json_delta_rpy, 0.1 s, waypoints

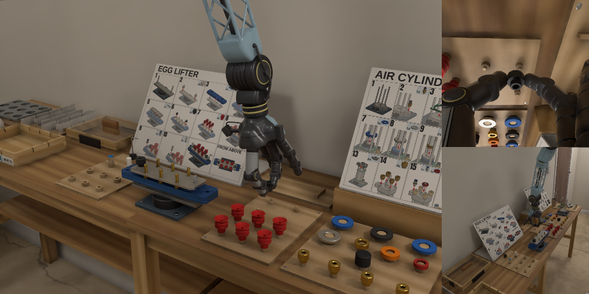R 728 -216 846, 3 -18 -98, 100 -6 5, 21, tips 0 -23 176, 30 103 173, 0 21 178, -30 100 175. Base. Camera -279 -722 1381, 79 50 -36, 53 -85 -1

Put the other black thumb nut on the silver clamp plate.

{"arm": {"position": {"x": -16.5, "y": 9.7, "z": 10.0}, "rotation": {"roll": 10.8, "pitch": -0.4, "yaw": 0.0}, "grip": 0.04, "thumb": {"thumb_x": 0.0, "thumb_y": 6.5, "thumb_z": -1.9}, "index": {"index_x": 0.0, "index_y": 5.1, "index_z": -3.6}, "middle": {"middle_x": 0.0, "middle_y": -9.6, "middle_z": -3.3}, "ring": {"ring_x": 0.0, "ring_y": -0.1, "ring_z": 0.1}}}
